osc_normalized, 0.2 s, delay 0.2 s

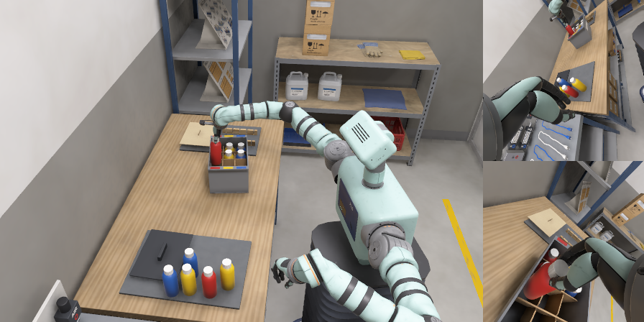R 501 -616 239, 17 4 -98, -19 -98 -7, 25, tips 11 15 104, 18 53 106, 3 52 105. L 363 280 341, 5 -4 -100, -50 86 -6, 12, tips 12 -27 105, 17 -52 105, 4 -51 106. Base. Camera 554 993 1307, -8 -80 -60, -99 11 -1

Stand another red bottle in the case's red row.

[0.001, 0.028, -0.066, -0.050, 0.026, 0.000, 0.76, 0.000, 0.000, 0.000, 0.000, 0.000, 0.000, 0.000, 0.000, 0.000, 0.000, 0.000, 0.000, 0.000, 0.000, 0.000, 0.71, 0.000, 0.000, 0.000, 0.000, 0.000, 0.000, 0.000, 0.000, 0.000, 0.000, 0.000, 0.000]
